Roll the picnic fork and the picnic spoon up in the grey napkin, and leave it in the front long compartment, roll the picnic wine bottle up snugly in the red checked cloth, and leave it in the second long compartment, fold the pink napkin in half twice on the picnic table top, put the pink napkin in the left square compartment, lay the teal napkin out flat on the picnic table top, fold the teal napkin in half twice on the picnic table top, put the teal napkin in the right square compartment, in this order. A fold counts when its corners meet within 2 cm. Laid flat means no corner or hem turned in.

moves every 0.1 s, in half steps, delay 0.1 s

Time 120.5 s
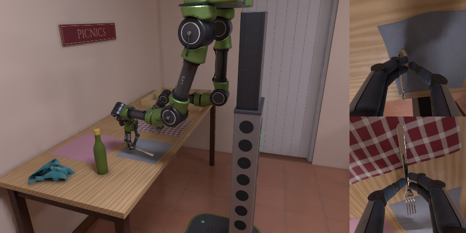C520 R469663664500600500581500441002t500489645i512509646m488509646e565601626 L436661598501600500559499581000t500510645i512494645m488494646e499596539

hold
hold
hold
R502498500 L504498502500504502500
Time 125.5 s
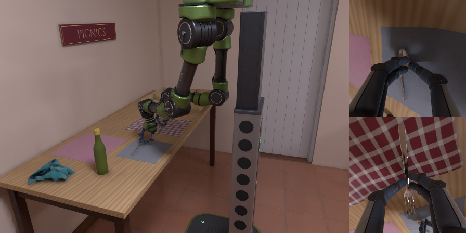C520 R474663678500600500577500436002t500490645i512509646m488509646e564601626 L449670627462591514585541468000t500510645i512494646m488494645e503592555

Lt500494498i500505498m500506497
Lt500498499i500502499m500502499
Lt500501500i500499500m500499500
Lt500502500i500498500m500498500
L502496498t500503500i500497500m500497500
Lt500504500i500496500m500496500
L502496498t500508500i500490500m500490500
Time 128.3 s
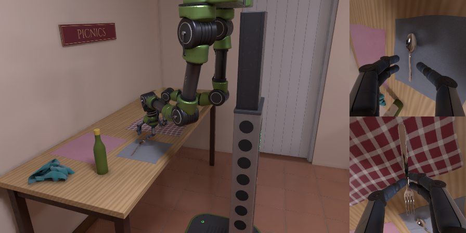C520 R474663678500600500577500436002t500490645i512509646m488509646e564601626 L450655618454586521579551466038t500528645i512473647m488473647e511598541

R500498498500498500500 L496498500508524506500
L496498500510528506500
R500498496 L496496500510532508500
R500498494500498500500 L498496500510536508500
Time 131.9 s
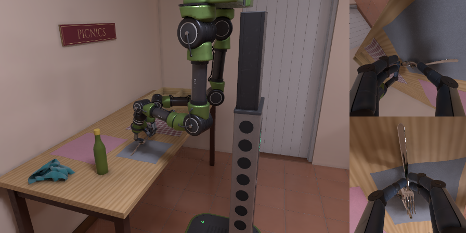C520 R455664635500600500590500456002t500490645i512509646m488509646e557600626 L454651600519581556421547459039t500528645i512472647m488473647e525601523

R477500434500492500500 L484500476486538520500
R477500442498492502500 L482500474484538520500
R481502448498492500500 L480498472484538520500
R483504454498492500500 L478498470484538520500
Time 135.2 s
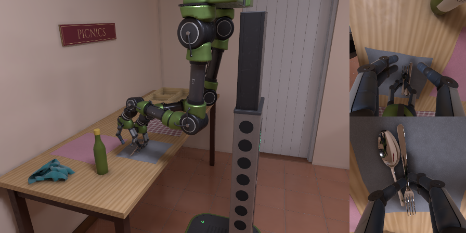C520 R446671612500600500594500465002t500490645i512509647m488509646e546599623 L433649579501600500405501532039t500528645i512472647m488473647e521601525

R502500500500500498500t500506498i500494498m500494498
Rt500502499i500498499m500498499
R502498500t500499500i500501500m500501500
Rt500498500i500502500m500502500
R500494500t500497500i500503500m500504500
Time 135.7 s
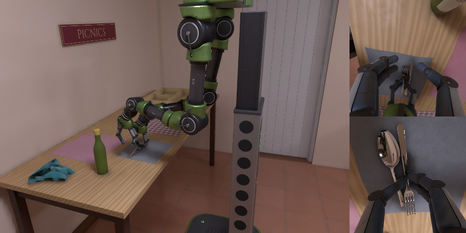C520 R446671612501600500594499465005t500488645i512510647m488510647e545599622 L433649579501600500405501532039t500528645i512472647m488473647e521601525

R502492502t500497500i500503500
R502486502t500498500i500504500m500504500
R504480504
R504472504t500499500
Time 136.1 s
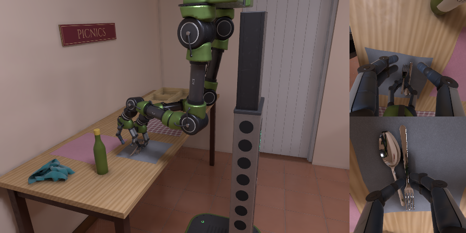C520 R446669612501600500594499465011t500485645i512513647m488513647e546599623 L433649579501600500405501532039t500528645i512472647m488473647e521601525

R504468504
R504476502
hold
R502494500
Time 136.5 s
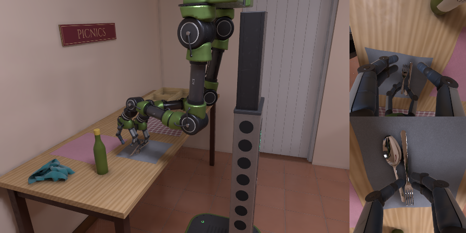C520 R446665613501600500594499465013t500484645i512515647m488515647e547599623 L433649579501600500405501532039t500528645i512472647m488473647e521601525

hold
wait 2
R500496506t500492500i500508500m500508500 L498500506t500499500i500502500m500501500
R498494514t500490500i500510500m500510500 L494502512500502502500t500495499i500505499m500504499
R494490528t500491500 L486506520t500499500i500502500m500501500
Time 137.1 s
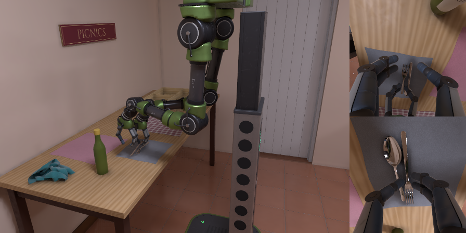C520 R446664613501600500594499465019t500481645i512518647m488518647e546599623 L432649579501600500405501532038t500528645i512473647m488473647e520601526

R490488538500502502500 L480512526t500495499i500504499m500504499
R489490544 L476514530502502500500t500499500i500501500m500501500
R489492546 L476516532502504500500t500495499i500504499m500504499
R489492546 L476516534t500502501i500499501m500499501
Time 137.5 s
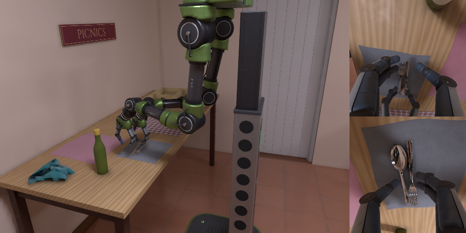C520 R444663619500600500593500464033t500474645i512524647m488524647e546599624 L429651583500600500406500533031t500524644i512476646m488476646e516600529

R489494546 L476520532t500502501m500499501
R489496544 L476522530500502502500
R489496544 L478524526500504502500i500499500
R489498544 L478524524
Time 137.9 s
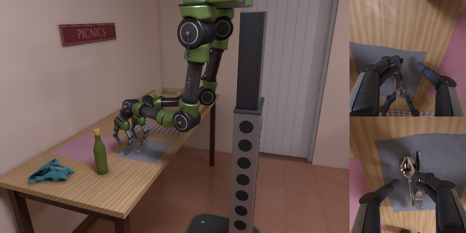C520 R442662627500600500593500464033t500474645i512524647m488524647e544599625 L425655589500600501406500535033t500526645i512476647m488475647e511599533

R487500544 L480528522
R486506542500500502500 L482530520
R486510542 L484534518
R488518540 L484536516
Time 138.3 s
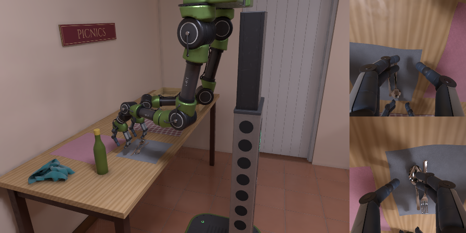C520 R439663634500600500593500464033t500474645i512524647m488524647e542598627 L421660593500600500407500536033t500526645i512475647m488475647e507598536

R486520538 L486536514
R488518532 L490530512
R490514522 L492522508
R496508512
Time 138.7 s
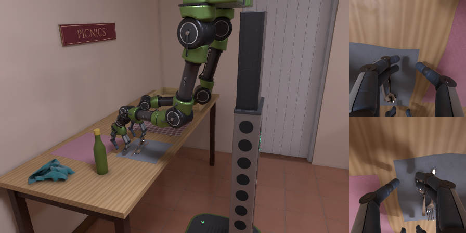C520 R437666640500600500593500464033t500474645i512524647m488524647e539597628 L418666595500600500407499536033t500526645i512475647m488475647e504597538

hold
L502500500
hold
hold
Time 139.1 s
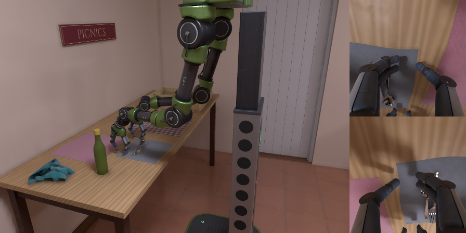C520 R437667641500600500593500464033t500474645i512524647m488524647e539597628 L418667595499600501407499536033t500526645i512475647m488475647e504597538

hold
R502504502 L502504500
R502508502 L502508500
R504512504 L502512498500498500500
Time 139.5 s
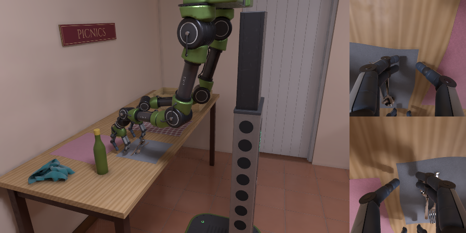C520 R437668642499600500593500464033t500474645i512524647m488524647e539597628 L418668595499600501407499536033t500526645i512475647m488475647e504597538

R504514504 L502514498
R506516504 L504516498
R506516504 L504516500
R506514504 L504516500
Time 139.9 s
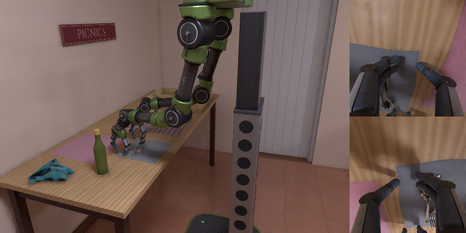C520 R437670642499600500593500464033t500474645i512524647m488524647e539597628 L418671595500600500406499535033t500526645i512475647m488475647e503597539

R506514504 L504512500
L502508498
L502504498
R502500500
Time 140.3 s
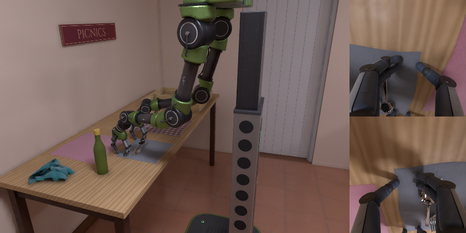C520 R438672643500600500593500464033t500474645i512524647m488524647e539597629 L419672595500600500406499535033t500526645i512475647m488475647e503597539

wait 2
R502500500 L502500500
R502502500 L502502500
R502504500 L502506500
R502506500 L502506500
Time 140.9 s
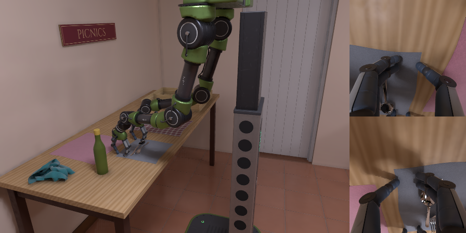C520 R438673643499600500593501464033t500474645i512524647m488524647e539597629 L419673595499600500406499535033t500526645i512475647m488475647e503597539

R502508500 L502508500
hold
Ri500501500m500501500 L502506500
R502506500
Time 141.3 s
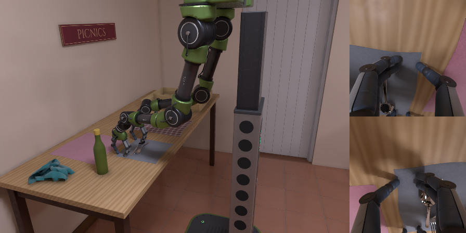C520 R438673643499600500593500464033t500474645i512525646m488524646e538597629 L419673595499600501406499535033t500526645i512475646m488475647e503597539

hold
Li500499500
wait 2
Rt500505500i500496500m500496500 Lt500495500i500504500m500505500
hold
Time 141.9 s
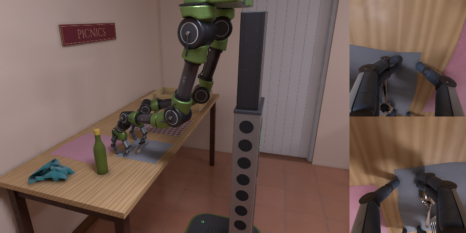C520 R438673643500600500593500464033t500475645i512525646m488525646e538597629 L419673595500600501406499535033t500525645i512475646m488475646e503597539

L502504498
Rt500505500i500496500m500496500 Lt500495500i500504500m500505500
L502506498t500495500i500504500m500504500
Rt500504500i500496500m500496500 Lm500504500
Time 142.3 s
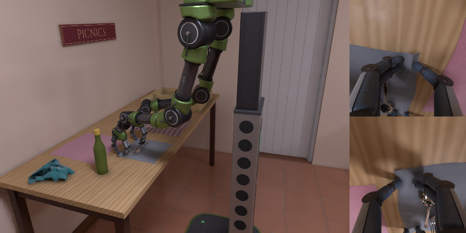C520 R438673643499600500593501464022t500481645i512520646m488520646e538597629 L418673596499600501406499535021t500519645i512480646m488481646e503597539

Rt500504501i500497501m500496501 Lt500495500i500504500m500504500
R504504498500500498500t500504501i500497501 Lt500496500m500504500
R504506498t500505500i500496500m500496500 Lt500496500i500503500m500504500
Rt500506500i500495500m500495500 Lt500496501i500503501m500504501
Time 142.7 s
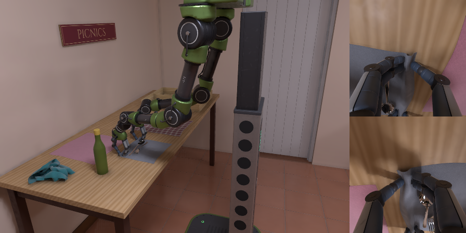C520 R437673643499600500593501464015t500485646i512517647m488517647e538597629 L418673596499600501406499535012t500514645i512484646m488485646e503597539

Rt500506500i500495500m500495500 Lt500496501i500503501m500504501
Rt500505500i500495500m500495500 Lt500496500i500504500m500504500
Rt500506500i500495500m500495500 Lt500494500i500505500m500505500
Rt500506500i500495500m500495500 Lt500494500i500505500m500505500
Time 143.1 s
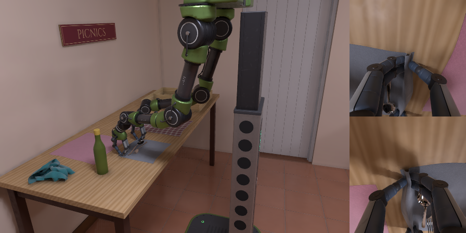C520 R437673643499600500593501464003t500491646i512511646m488511647e538597629 L418673596499600501406499535003t500509645i512488646m488489646e503597539

R504506500t500505500i500495500m500495500 Lt500495500m500505500
Rt500505500i500495500m500495500 Lt500495500i500504500m500505500
Rt500505500i500495500m500495500 Lt500495500i500505500m500505500
Rt500501500i500494500m500494500 L506508496t500499500m500506500
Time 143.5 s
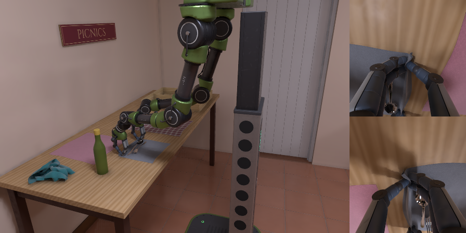C520 R437673643499600500593501464000t500494647i512508647m488508647e538597629 L418673596499600501406499535000t500505647i512491647m488492648e503597539

Rt500501499i500493499m500493499 Lt500499499i500506499m500502499
Rt500505498i500496498m500496498 Li500507499
R504508500t500510496i500494497m500494497 Li500507499
R504506500500500500500t500516493i500491495m500491495 L504506496t500495498i500503499m500504499
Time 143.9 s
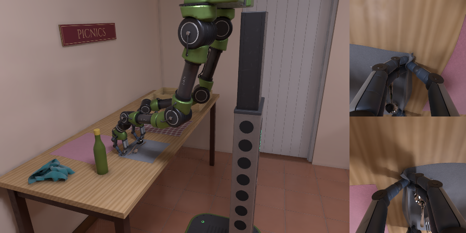C520 R437672643499600500593501464000t500493647i512507647m488506648e538597629 L419673596499600501406499535000t500507647i512494647m488492647e503597539

R506504500502500502500t500520490i500486493m500486493 L504504496500500502500t500490496i500506497m500508497
R508500500502500506500 L504500496502500506500t500484493i500510495m500512495
R508494500504500508500 L504496494504500510500t500481490i500514493m500515493
R508490502504500512500 L504490494504500512500
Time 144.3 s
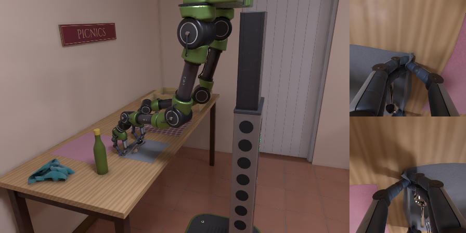C520 R438672643497600501593503465000t500495646i512507647m488506647e540598628 L419673596497600502406496535000t500506646i512493647m488494647e505598538

R508484502506500516500 L504486494504500516500
R508484502506500518500 L506486492506500518500
R510486500508498518500 L508486492506500518500
R510488500508500518500 L508488490506500518500
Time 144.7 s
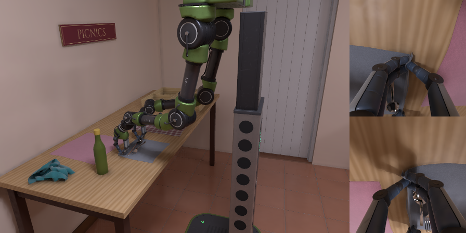C520 R438670643487599504593513465000t500495646i512507647m488506647e546599628 L419670595488599505407487535000t500506646i512493647m488494647e509599535

R510490500508500520500 L508486492506500520500
R510490500508500520500 L510488492506500520500
R512490500508500520500 L510490492506500520500
R514490498508500520500 L510490492506500520500
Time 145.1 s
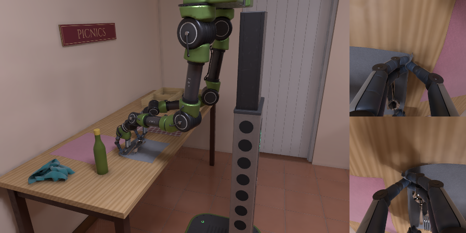C520 R439668643477597509591525466000t500495646i512507647m488506647e552600627 L420668595477597509409475534000t500506646i512493647m488494647e515600531

R514492498508500520500 L512492492506500520500
R514492498508500520500 L512492492506500520500
R514494498508500520500t500519490 L512494492506500520500
R516494498508500520500 L512496492506498520500
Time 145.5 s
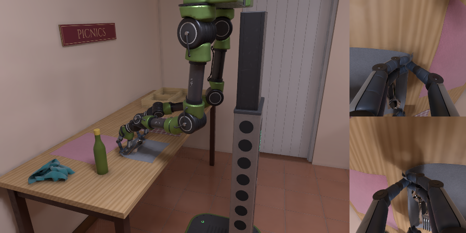C520 R440667642466593513587536467000t500495646i512507647m488506647e559601626 L422667594466593513413464533000t500506646i512493647m488494647e520601527

R516496498508500520500 L512496492508500520500
R516498500508500520500 L512496490508500520500
R516498498508500520500 L514498490506500520500
R516500498508500520500 L514500490506498520500
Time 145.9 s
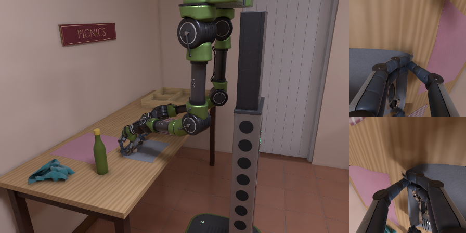C520 R442666642455588517582548469000t500495646i512507647m488506647e564601626 L423666593456588517417453531000t500506646i512494647m488494647e524601523

R516502498506500518500 L516500490506500520500
R516502498506502518500 L514500490506500520500
R518502496508502520500 L514500490506500520500
R518502496508500520500 L514502490506500520500
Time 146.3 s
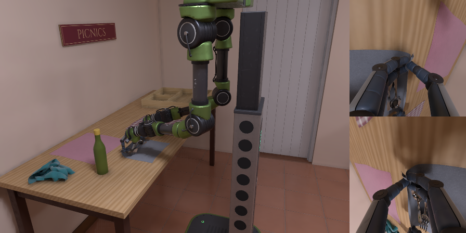C520 R444666641447582520577557471000t500495646i512507647m488506647e568601626 L425666593447582520423443529000t500506646i512494647m488494647e527601520

R518502496508500520500 L514502490506500520500
R518502498508500520500 L516502490506498520500
R516502496508500520500 L516502490508500520500
R516502498508500520500 L514500490508500520500
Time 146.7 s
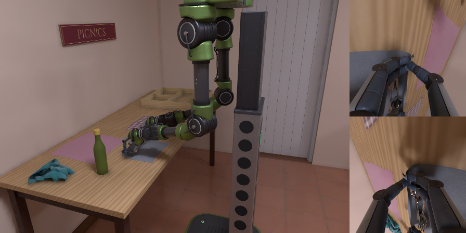C520 R446666640438575523570566474000t500495646i512507647m488506647e571600627 L427666592438575523429434526000t500506646i512494647m488494647e529600518

R516502498506500518500 L514502490506500520500
R516502498506500516500 L514502492506500518500
R514502498506500514500 L512502492504500514500
R512500500504500512500 L510500494504500512500
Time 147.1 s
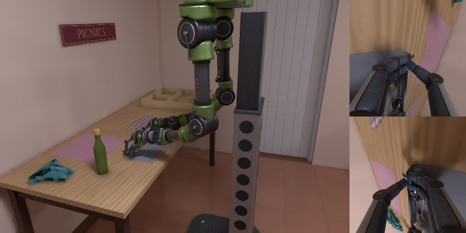C520 R448667639431568526564573476000t500495646i512507647m488506647e573600627 L429667591432568526436427524000t500506646i512494647m488494647e530600517

R510500500504500510500 L508500494
L506500494502500506500
hold
hold
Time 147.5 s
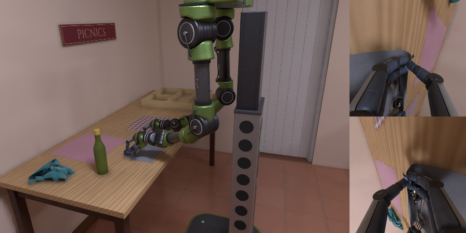C520 R449667639428565527561576478000t500495646i512507647m488506647e573600627 L430667591429565528439424523000t500506646i512494647m488494647e530600516

hold
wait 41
R506498500 L504498496500498500500
R510496498 L508498494
R516496496498502498500 L512498492498498498500
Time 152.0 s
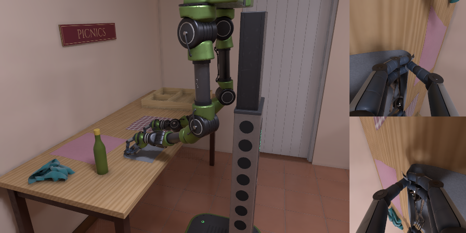C520 R449667639428565527561576478000t500495646i512507647m488506647e574600627 L430667591429565527439424523000t500506646i512494647m488494647e531600516

R520494494 L516498492
R522496494498502496500 L518496492
R522498494 L520498492498498498500
R520498494 L520500492
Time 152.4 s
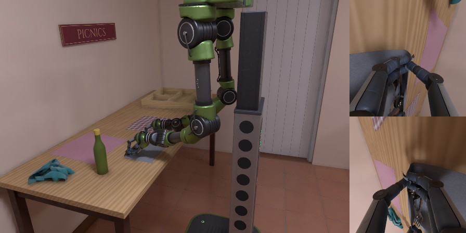C520 R452666638430566526562575476000t500495646i512507647m488506647e576600628 L433666590430566526438425523000t500506646i512494647m488494647e532600514

R520500494500500496500 L520502490498498498500
R520502494 L518502492498500496500
R520504494498500496500 L518504492
R520508496498500496500 L518506492498500496500
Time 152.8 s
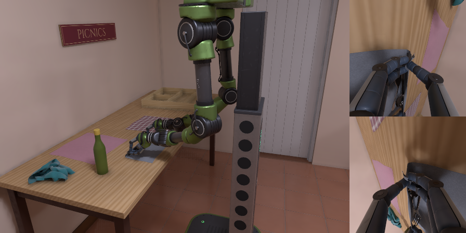C520 R455667637431567526563574476000t500495646i512507647m488506647e579599628 L436667589431568526437426524000t500506646i512494647m488494647e533600512

R520510496 L518510492m500513494
R518510496 L516508492
R514508496500502498500 L514508492500500498500
R510506498
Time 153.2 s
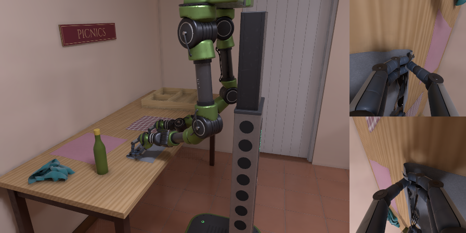C520 R457668636432569526564573476000t500495646i512507647m488506647e580599629 L438668588432569525436427524000t500506646i512494647m488495647e534599511

hold
R504502500500500498500
hold
hold
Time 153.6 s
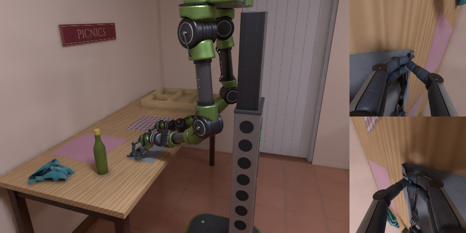C520 R457669636433569526565572475000t500495646i512507647m488506647e580599629 L439669588432569526435428524000t500506646i512494647m488495647e534599511

hold
hold
hold
hold
hold
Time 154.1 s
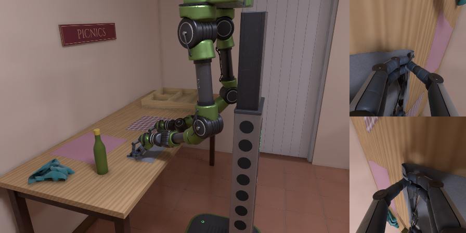C520 R458669636433569526565572475000t500495646i512507647m488506647e580599629 L439669588432569526435428524000t500506646i512494647m488495647e534599511

hold
hold
hold
hold
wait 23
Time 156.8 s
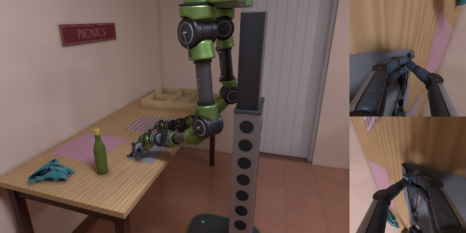C520 R458669636433569526565572475000t500495646i512507647m488506647e580599629 L439669588432569526435428524000t500506646i512494647m488495647e534599511

hold
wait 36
R506498500500500502500 L502498498
R508498498 L504498496
R510498496 L508496496500500502500
